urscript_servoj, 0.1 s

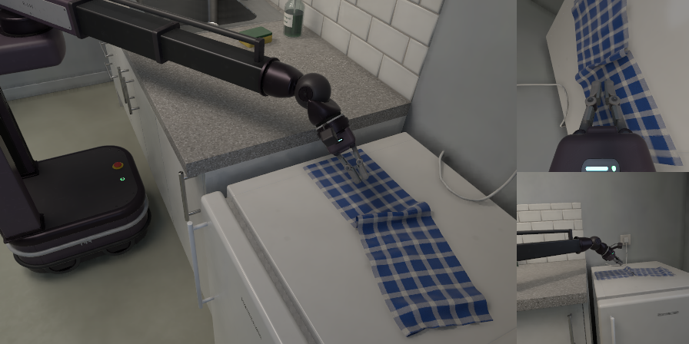R joints 59 261 261 -18 -42 -108, 609 -1001 931, 21 -74 -64, -77 28 -58, 5. Torso joints 556. Camera 152 -1450 1473, 34 67 -66, 90 -43 3
servoj([1.0257, 0.261, 0.261, -0.3153, -0.7377, -1.8795])
rq_move(238)
set_torso([0.556])

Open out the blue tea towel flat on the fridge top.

servoj([1.0280, 0.253, 0.253, -0.1750, -0.8471, -1.6188])
rq_move(228)
